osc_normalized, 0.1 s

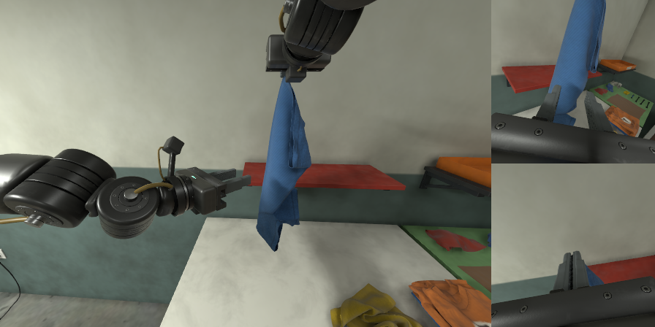R 615 -98 1497, 99 -2 -17, -2 -100 0, 3. L 503 16 1271, 68 -73 -7, -73 -68 0, 40. Base. Head 0 20. Camera 143 0 1435, 94 0 -34, 0 -100 0

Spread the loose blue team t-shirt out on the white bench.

[0.000, 0.000, 0.000, 0.000, 0.000, 0.000, 0.95, 0.002, 0.002, 0.001, 0.000, 0.000, 0.000, 0.27, 0.005, 0.000, -0.032, 0.000, 0.000]
